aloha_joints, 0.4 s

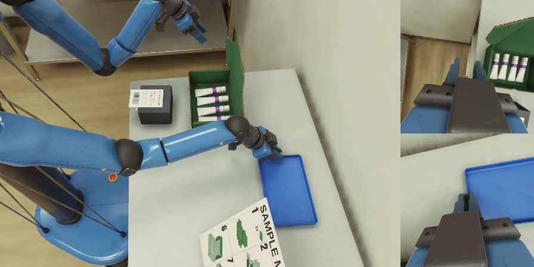R joints -12 36 59 -14 -56 16, 781 -106 903, 67 -5 -74, -2 -100 5, 13. L joints 16 17 123 8 -105 -13, 571 321 1044, 58 2 -82, -2 -100 -4, 34. Torso joints 679. Base. Camera 482 -560 1827, 5 51 -86, 100 -9 0
[0.273, 0.302, 2.138, 0.147, -1.836, -0.226, 0.36, -0.216, 0.637, 1.035, -0.238, -0.971, 0.282, 0.13, 0.679, 0.000, 0.000, 0.000]

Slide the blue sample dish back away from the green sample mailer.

[0.273, 0.302, 2.139, 0.147, -1.836, -0.225, 0.36, -0.216, 0.636, 1.036, -0.238, -0.972, 0.282, 0.09, 0.679, 0.000, 0.000, 0.000]
